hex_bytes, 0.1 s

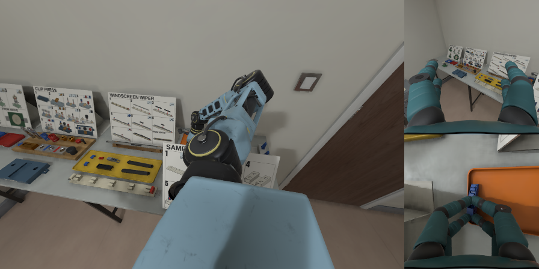R -73 608 487, -28 93 -22, 10 26 96, 0, tips 19 -4 129, 19 5 130, -19 7 129, -19 -9 130. L -421 123 -150, -48 7 88, 88 6 47, 112, tips 19 66 131, 19 -66 131, -19 -66 131, -19 66 131. Base. Head -80 44. Camera 640, 0 70 72, 100 0 0

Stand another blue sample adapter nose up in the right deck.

800800800800800800FFF80079283980087384D80086583E800797842800800800800800800000800800800800800800800800800800800800800800800800800
